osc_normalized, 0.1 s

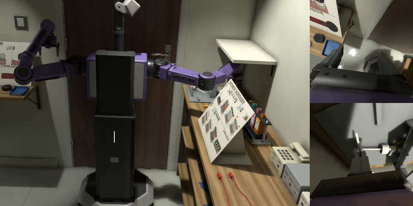R 243 -752 72, 36 -12 -93, 11 99 -8, 4. L 257 449 252, 41 14 -90, 20 -98 -7, 94. Base. Camera -1715 -136 828, 91 -5 -41, -3 -100 5

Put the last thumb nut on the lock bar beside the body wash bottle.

[-0.055, 0.011, -0.004, -0.027, 0.029, 0.237, 1.00, 0.000, 0.000, 0.000, 0.000, 0.000, 0.000, -1.00, 0.000, 0.000, 0.000]
